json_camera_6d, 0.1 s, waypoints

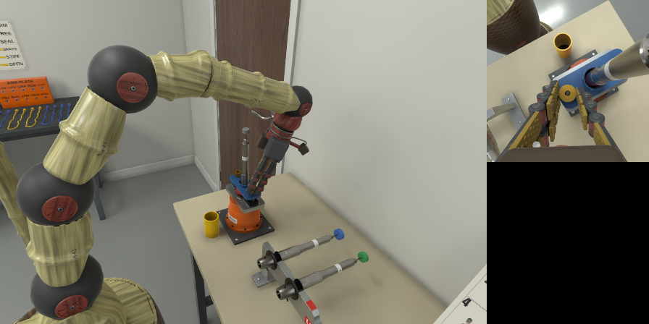R 34 68 846, -36 80 48, 1 -51 86, 26. Camera 1506, 2 -86 -51
{"arm": {"position": [0.034, 0.068, 0.846], "rotation": [-0.932, -0.318, -0.176, 0.011, -0.508, 0.861], "gripper": 0.026}}

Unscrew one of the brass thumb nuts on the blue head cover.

{"arm": {"position": [0.036, 0.071, 0.842], "rotation": [-0.791, -0.562, 0.242, 0.528, -0.426, 0.735], "gripper": 0.033}}
